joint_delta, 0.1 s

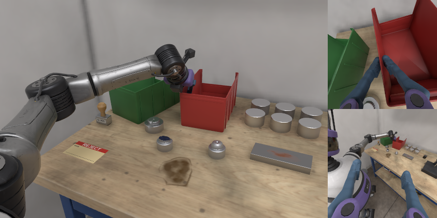R joints 83 34 -14 115 -60 86 23, 307 -121 422, 1 93 -36, 96 -11 -26, 100. L joints 79 81 -70 78 -128 67 52, 525 743 106, 44 55 -71, 78 -62 1, 2. Torso joints 181. Camera 214 -93 492, 23 86 -46, 96 -28 -4

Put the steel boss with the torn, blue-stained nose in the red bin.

L498510500518501505507498
